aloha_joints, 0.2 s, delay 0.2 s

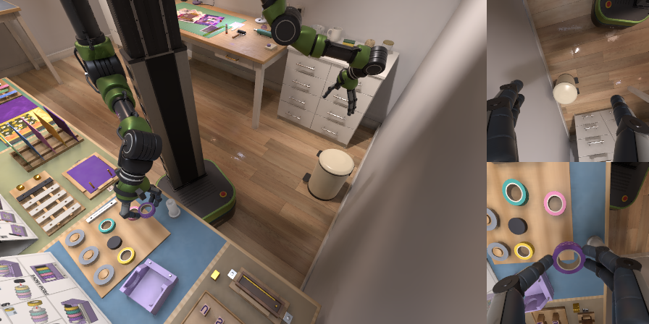R joints 3 -7 96 -39 -77 -105, 434 -306 122, 0 0 -100, -28 96 0, 42, tips 0 -30 145, 12 29 146, -12 30 146. L joints 41 33 51 -27 -113 -45, 443 594 168, 0 0 -100, -100 0 0, 126, tips 0 75 145, 12 -74 147, -12 -74 147. Torso joints 843. Base. Camera 882 -278 761, -51 40 -76, 59 81 3
[0.712, 0.570, 0.887, -0.474, -1.979, -0.785, 1.00, 0.000, 0.075, 0.145, 0.012, -0.074, 0.147, -0.012, -0.074, 0.147, 0.053, -0.125, 1.683, -0.673, -1.345, -1.829, 0.33, 0.000, -0.030, 0.145, 0.012, 0.029, 0.146, -0.012, 0.030, 0.146, 0.843, 0.000, 0.000, 0.000]

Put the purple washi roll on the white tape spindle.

[0.712, 0.570, 0.887, -0.474, -1.979, -0.785, 1.00, 0.000, 0.075, 0.145, 0.012, -0.074, 0.147, -0.012, -0.074, 0.147, -0.111, -0.128, 1.702, -0.688, -1.462, -1.711, 0.22, 0.000, -0.018, 0.142, 0.012, 0.019, 0.144, -0.012, 0.019, 0.143, 0.843, 0.000, 0.000, 0.000]
